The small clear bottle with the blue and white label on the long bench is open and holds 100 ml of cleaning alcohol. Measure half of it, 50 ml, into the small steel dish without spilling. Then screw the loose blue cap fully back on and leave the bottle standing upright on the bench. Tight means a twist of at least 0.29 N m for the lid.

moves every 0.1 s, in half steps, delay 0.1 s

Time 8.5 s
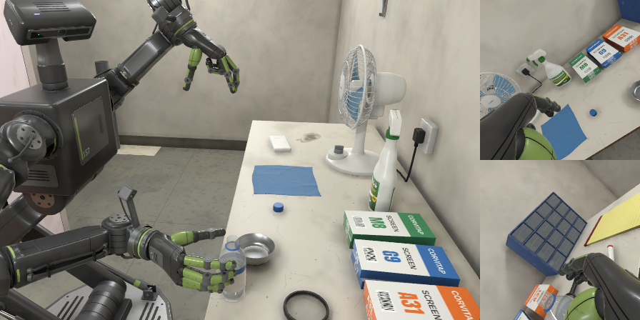C525 R498608385598503521521498402085t515496624i521595625m504597625r488597622l472598606e391597352 L482551472500600500401500510096t515512623i523394624m506394625r490460566l479461560e451523549

R550532513t500512500i500490500m500488500r500489500l501492503
R538526511t500505501i500496500m500498500r500494500l500496502
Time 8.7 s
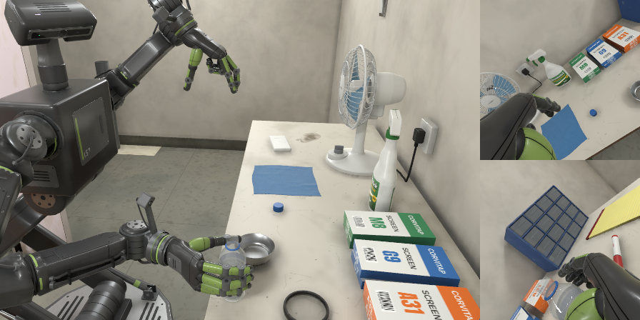C525 R504612386598503521521498402074t515502625i521591626m504592625r488592622l473593608e396602354 L483551472500600500401500510096t515512623i523394624m506394625r490460566l479461560e451523549

R526518508t500517500i500491500m500496500r500495500l500495502
R516512505t500506500i500496500m500495500r500495500l500493501
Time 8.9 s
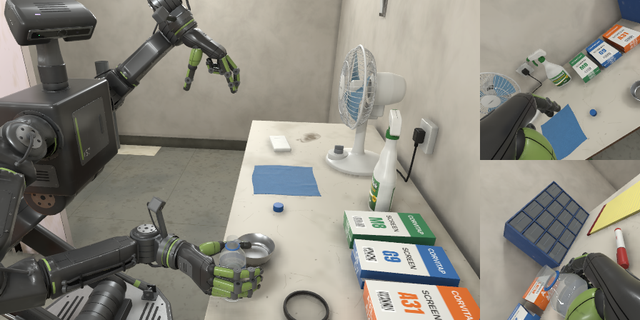C525 R507615387598503521521498402068t515506625i521588626m504591625r488589622l472591609e398605356 L482551472500600500401500510096t515512623i523394624m506394625r490460566l479461560e451523549

Rt500507499m500489500l500495501
Ri500496500m500495500r500495500l500497500
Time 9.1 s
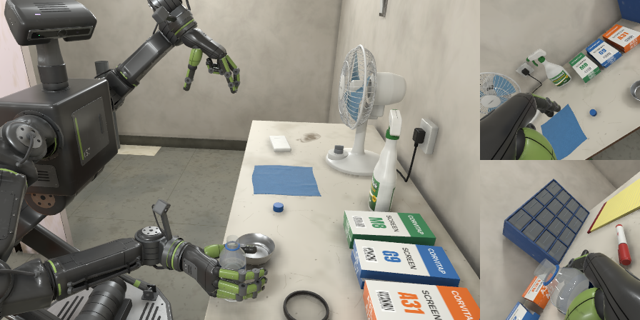C525 R508615387598503521521498402057t515512625i521584626m504584625r488585622l473585610e399606357 L482551472500600500401500510096t515512623i523394624m506394625r490460566l479461560e451523549

Rt500506500i500491500m500492500r500491500l500493499
R500498503t500510500i500488500m500488500r500488500l500490500
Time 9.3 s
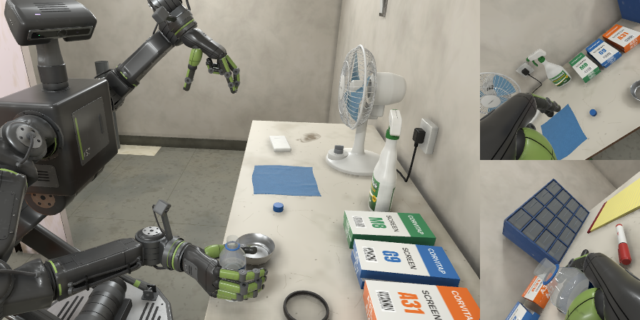C525 R508615387598503521521498402052t515514624i521580626m504581625r488581622l473583610e399606357 L482551472500600500401500510096t515512623i523394624m506394625r490460566l479461560e451523549

Rt500510500i500488500m500488500r500488500l500490500
Rt500506499i500496499m500498499r500494500
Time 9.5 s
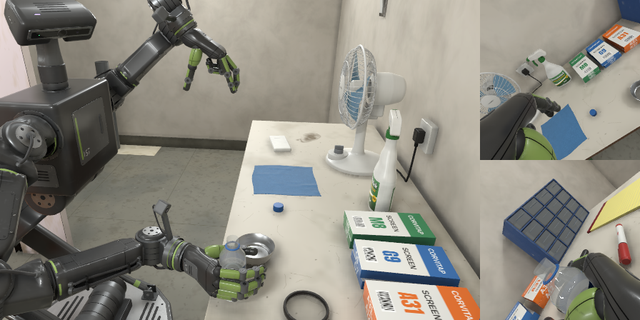C525 R508616387598503521521498402036t515521625i521572626m504572625r488573622l472576610e399606357 L482551472500600500401500510096t515512623i523394624m506394625r490460566l479461560e451523549

R498496501t500501500i500497500m500497500r500497500l500498500
Rt500505499i500495499m500497499l500498500
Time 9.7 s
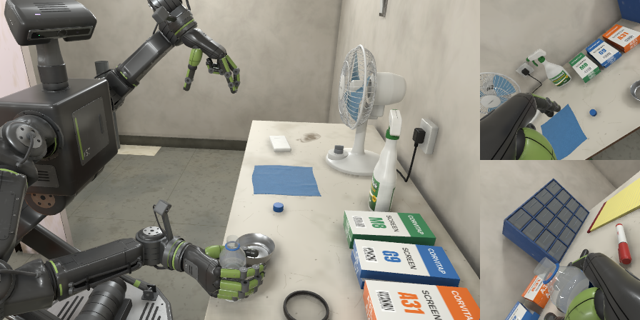C525 R508615387598503521521498402033t515523624i521570625m504571625r488570622l472573610e399606357 L482551472500600500401500510096t515512623i523394624m506394625r490460566l479461560e451523549

Rt501516496i500489498m500493499
Rt500503500i500498500m500499500
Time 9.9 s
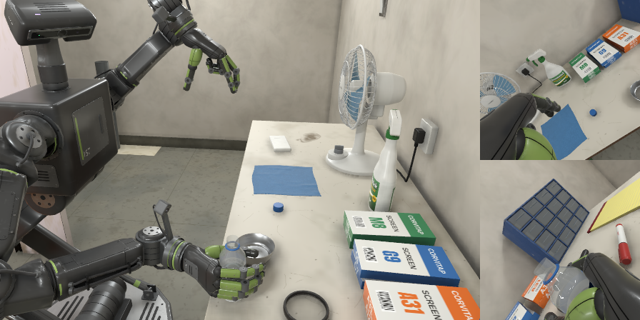C525 R508615387598503521521498402023t515529623i521565625m504568624r488570622l472572610e399606357 L482551472500600500401500510096t515512623i523394624m506394625r490460566l479461560e451523549

Rt500508498i500496499m500498499r500493500l500493500
Rt501516495i500492498m500496499
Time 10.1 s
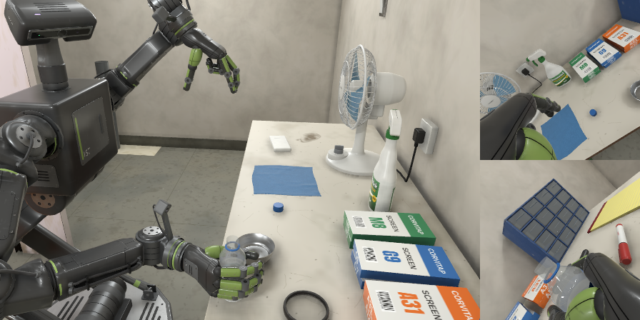C525 R508615387598503521521498402018t516532623i521563624m504567624r488566622l472569610e399606357 L482551472500600500401500510096t515512623i523394624m506394625r490460566l479461560e451523549

Rt503529488i499485495m500492498r500495500l500498499
Rt502523490m500493498l501496499
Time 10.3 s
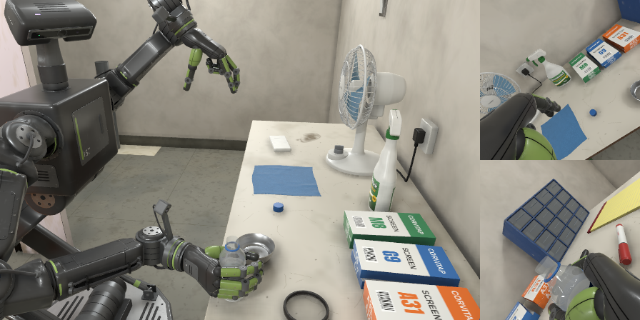C525 R508615387598503521521498402006t517540620i521559623m504563623r488563622l472568609e399606357 L482551472500600500401500510096t515512623i523394624m506394625r490460566l479461560e451523549

Rt501520492i499488496m500493498r500497500l501496499
Rt501516494m500496499
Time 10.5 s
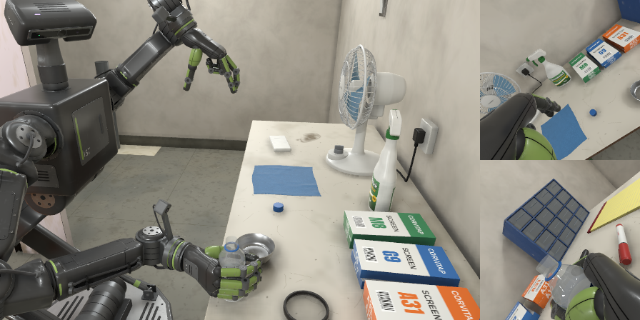C525 R508615387598503521521498402000t517542619i520557622m504558622r488562622l473566609e399606357 L482551472500600500401500510096t515512623i523394624m506394625r490460566l479461560e451523549

Ri500490497
R500496503t501517493 L498500501t500499500i501501500m500501500
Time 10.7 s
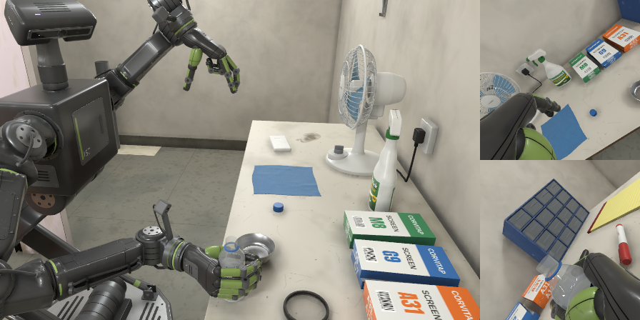C525 R508615387598503521521498402001t517541620i520556622m504557622r488561622l473566609e399606357 L482551472500600500401500510096t515512623i523394624m506394625r490460566l479461560e451523549

R502484506497500500500 L506508501
R504466512496498501500 L516520501500498500500t500496501i500503501m500504500
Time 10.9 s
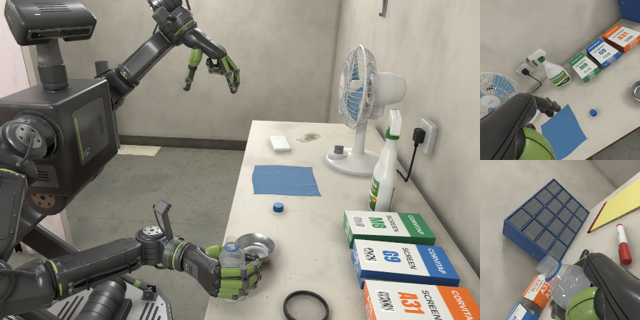C525 R509614387598503521521497402000t517541620i520556622m504557622r488561622l473566609e400606357 L483552471500600500401500510096t515511623i524396624m506394625r490460566l479461560e452523549

R510442523490494503500 L532536499500496500500
R517428532482492503500 L545550496500494500500t500494501i500506501m500504500
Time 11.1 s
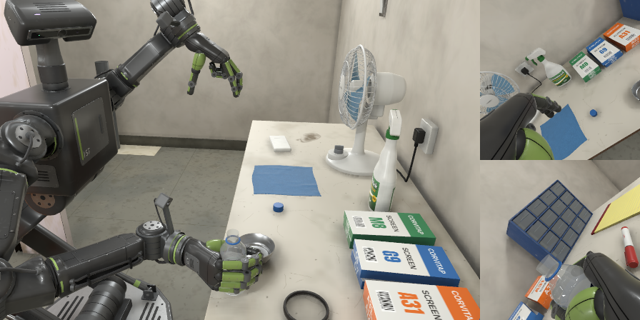C525 R510607390597506523524492403000t516541620i520556622m504557622r488561622l473565609e401604356 L488557471500600501400500508096t515508624i524398625m506398625r490460566l479461560e453525548

R517446532476488505500 L555562496499494498500t500497501i500503501m501500500
R516476528470486507500e512478496 L559566498499494498500t500492502i500504501m500503501r500500499l500500499
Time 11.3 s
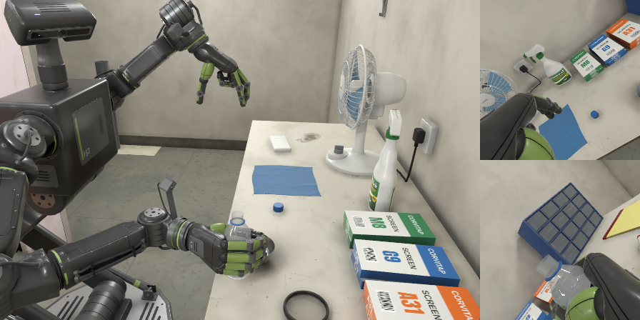C525 R512603393596509526527486405000t516541620i520556622m504557622r488561622l473565609e403602356 L493563470500600500400500507091t515506624i524401626m506398625r490460566l479461560e456529547

R515496526467484510500 L559566498500494500500t500496500i500502500m500504500r499500500l500501500
R513502528467484510500 L559566496499492498500t500494500i500508500m500509500r499500500
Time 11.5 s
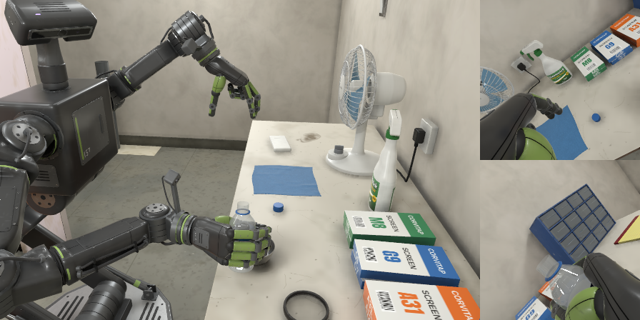C525 R514603396594516530533475409000t516541619i520556622m504557622r488561622l473565609e404600356 L499570470499600501400499504085t515502626i524402626m506400626r490460566l479461559e459533546

R512508526469484508500 L559566496499492498500t500497500i500501500m500502500r500500499l501500500e521532484
R510514523468484507500 L558566497499494498500t500485501i500506501m500507500r500500497l501499498
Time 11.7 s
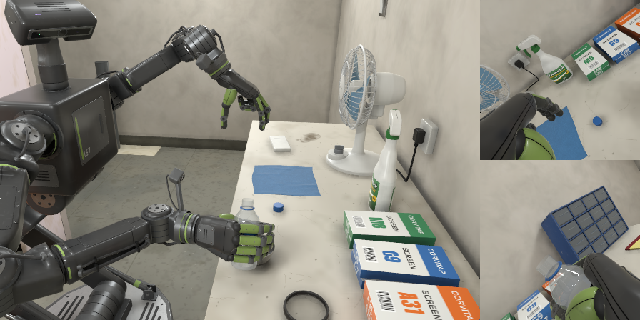C525 R516605399591524534541464416000t516541619i520556622m504557622r488561622l473565609e404599356 L508580469500600500400500501079t515499625i524405626m506404626r490460565l479461559e462536544

R508514517466488508500 L558564497499494498500t500499499i500506499r501500500l500499500
R504516509464492509500 L558566497500494500500t500497499i500507499m500508500r500500501l500500501
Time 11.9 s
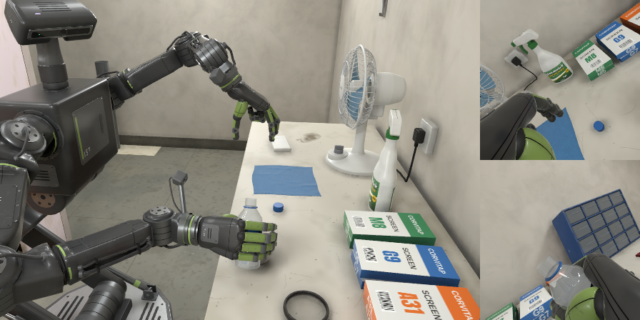C525 R516607401589532534545455423000t516541619i520556622m504557622r488561622l473565609e405599356 L514587468500600500400500498068t515493625i524411626m506409625r490460565l479461559e464541542

R502514503465496506500t500517493l500498500 L559566498500492500500t500498499i500506499m500505500
R500516500464498505500 L556568495499492498500t500498500m500505500
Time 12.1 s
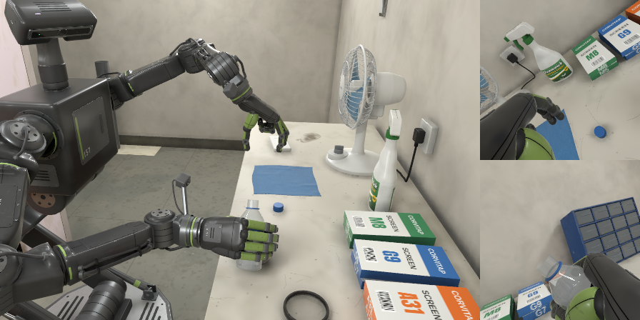C525 R517609401588536531547448429000t516541619i520556622m504557622r488561622l472565609e405598356 L519593468499600501400499496066t515494625i524413626m506412626r490460566l479461560e466546539

R498518494464500505500 L548572491t500497500i500504500m500505500e514540469
R497518490465502506500 L535576486499496498500t500497500i500504500m500505500
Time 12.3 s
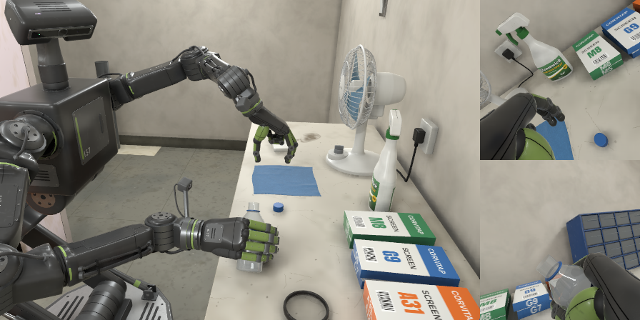C525 R517612400587542526548439437000t516541619i520556622m504557622r488561622l472565609e405598355 L525601467499600500400499494062t515492625i524416626m506415626r490460566l479461560e468550536

R496518488465500506500 L517576482
R496516488465500506500 L503574480t500497500
